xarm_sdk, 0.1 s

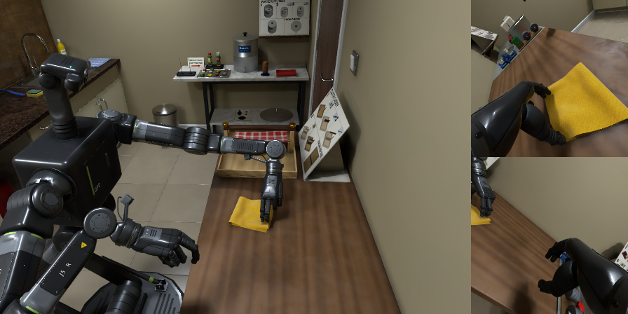R 417 -273 182, 34 3 -94, 94 8 34, 47, tips 15 15 125, 24 78 126, 7 78 126, -10 40 66, -21 39 59. L 625 104 28, 0 0 -100, 13 99 0, 91, tips 15 6 124, 24 -100 125, 6 -100 125, -10 -40 66, -22 -39 60. Base. Camera 635 -801 833, -11 84 -54, 99 10 -4
right.set_servo_cartesian([416.7, -272.8, 182.1, 160.1, -0.1, 95.2])
right.set_gripper_position(419)
right.move_thumb(15.3, 15.5, 124.5)
right.move_index(23.8, 77.7, 125.5)
right.move_middle(6.6, 77.8, 125.5)
right.move_ring(-10.1, 40.1, 66.2)
right.move_little(-21.4, 38.8, 59.3)
left.set_servo_cartesian([625.0, 103.6, 27.8, -180.0, -0.1, 172.7])
left.set_gripper_position(807)
left.move_thumb(15.4, 6.5, 124.2)
left.move_index(24.0, -99.6, 125.4)
left.move_middle(6.4, -99.6, 125.3)
left.move_ring(-9.8, -40.3, 66.0)
left.move_little(-21.6, -38.8, 59.8)
base.move(0.0, 0.0, 0.0)

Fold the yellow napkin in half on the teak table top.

right.set_servo_cartesian([416.4, -272.9, 182.2, 160.1, 0.0, 95.1])
right.move_thumb(15.5, 15.3, 124.5)
right.move_index(23.7, 77.8, 125.6)
right.move_ring(-9.8, 40.7, 65.8)
right.move_little(-21.0, 39.0, 59.1)
left.set_servo_cartesian([623.9, 105.9, 42.7, -180.0, -0.1, 176.2])
left.set_gripper_position(778)
left.move_thumb(15.4, 4.5, 124.2)
left.move_index(23.9, -98.8, 125.5)
left.move_middle(6.4, -98.7, 125.4)
left.move_ring(-10.5, -40.3, 65.7)
left.move_little(-21.5, -39.6, 59.4)
